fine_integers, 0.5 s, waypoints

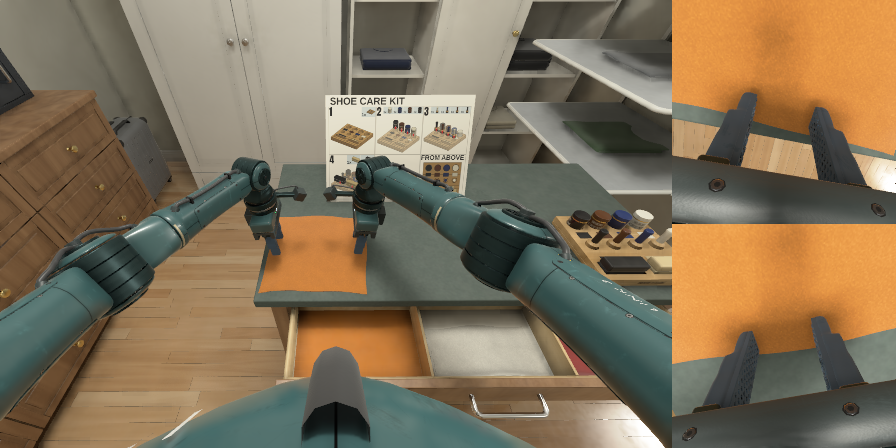R 598 -55 876, 0 11 -99, 100 1 0, 44. L 594 147 877, 0 -11 -99, -100 -1 0, 44. Base. Head 0 45. Camera 111 0 1427, 71 0 -71, 0 -100 0
59832,-5523,87587,-21549,-21745,-1115,4379,59368,14742,87696,21777,-21571,1153,4352,0,0,0,-2,7865

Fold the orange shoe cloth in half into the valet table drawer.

59424,-5446,85459,-21578,-21756,-1120,4379,59899,14901,85576,21796,-21571,1160,4352,2,-4,-1,11,7865
